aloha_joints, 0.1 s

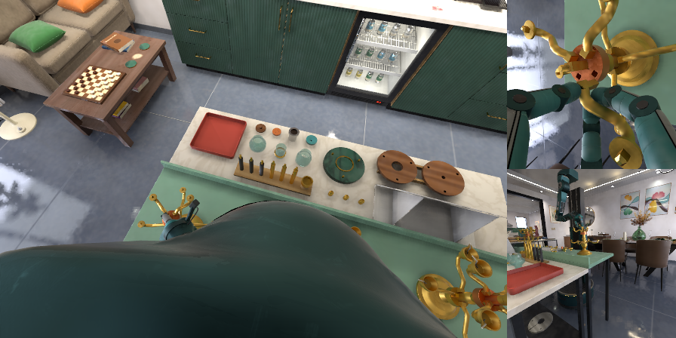R joints -88 -29 127 131 35 56, 168 300 1019, 23 53 -81, -45 -68 -57, 7, tips 0 -21 152, 7 4 152, -6 3 152. Torso joints 844. Base. Camera 91 18 1719, 44 13 -89, 28 -96 0
[-1.539, -0.509, 2.224, 2.284, 0.612, 0.972, 0.05, 0.000, -0.021, 0.152, 0.007, 0.004, 0.152, -0.006, 0.003, 0.152, 0.844, 0.000, 0.000, 0.000]

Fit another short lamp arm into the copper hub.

[-1.533, -0.506, 2.219, 2.288, 0.607, 0.968, 0.00, 0.000, -0.020, 0.151, 0.004, 0.002, 0.150, -0.002, 0.001, 0.150, 0.844, 0.000, 0.000, 0.000]
